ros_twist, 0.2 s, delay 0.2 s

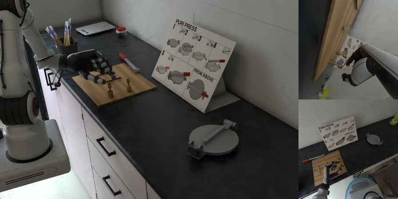R 432 204 97, 41 -89 -20, 91 42 0, 20, tips 22 38 176, 25 95 178, 7 62 106, -14 57 94, -31 55 84. Base. Camera 109 -1233 798, 29 82 -49, 93 -36 -6

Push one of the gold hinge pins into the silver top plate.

twist: {linear: {x: 0.006, y: -0.001, z: -0.030}, angular: {x: 0.00, y: 0.00, z: 0.00}}
gripper: {position: 0.015}
thumb: {thumb_x: 0.000, thumb_y: 0.000, thumb_z: 0.000}
index: {index_x: 0.000, index_y: 0.000, index_z: 0.000}
middle: {middle_x: 0.000, middle_y: 0.000, middle_z: 0.000}
ring: {ring_x: 0.000, ring_y: 0.000, ring_z: 0.000}
little: {little_x: 0.000, little_y: 0.000, little_z: 0.000}
cmd_vel: {linear: {x: 0.000, y: 0.000}, angular: {z: 0.00}}
